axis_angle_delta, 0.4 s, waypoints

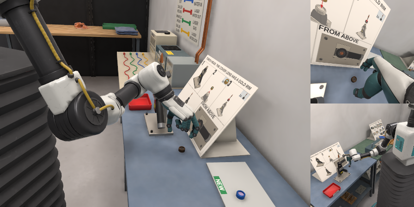R 340 -494 79, 2 -3 -100, 4 -100 3, 63, tips 15 7 125, 23 86 126, 7 86 125, -10 41 66, -22 39 59. Base. Camera -329 -638 507, 84 31 -43, 37 -93 6

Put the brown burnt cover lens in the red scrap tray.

position: -0.5 -0.8 -2.3; rotation: 0.04 0.99 -0.16 1.0; thumb: 0.0 0.0 0.0; index: 0.0 0.0 0.0; middle: 0.0 0.0 0.0; ring: 0.0 0.0 0.0; little: 0.0 0.0 0.0
base: 0.0 0.0 0.0
